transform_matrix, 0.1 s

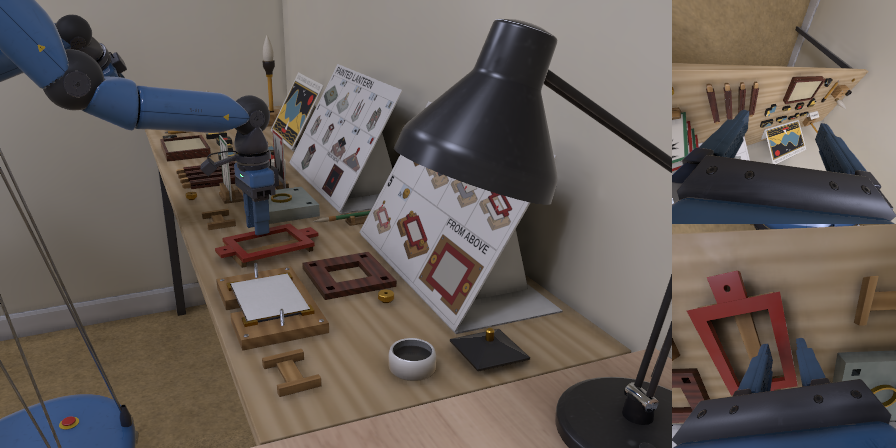R 567 -84 39, 0 0 -100, -25 97 0, 35. L 314 363 237, 35 59 -73, -23 81 54, 94. Base. Camera 443 -1344 541, 21 90 -37, 97 -23 -3
right matrix: -0.968 -0.252 -0.003 0.567 -0.252 0.968 0.002 -0.084 0.002 0.003 -1.000 0.039; gripper: 0.035
left matrix: -0.909 -0.226 0.350 0.314 0.026 0.808 0.589 0.363 -0.416 0.544 -0.729 0.237; gripper: 0.094
base: 0.000 0.000 0.000

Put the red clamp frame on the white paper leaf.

right matrix: -0.968 -0.252 0.002 0.567 -0.252 0.968 -0.003 -0.084 -0.002 -0.003 -1.000 0.030; gripper: 0.000
left matrix: -0.909 -0.226 0.350 0.314 0.026 0.808 0.589 0.363 -0.416 0.545 -0.728 0.237
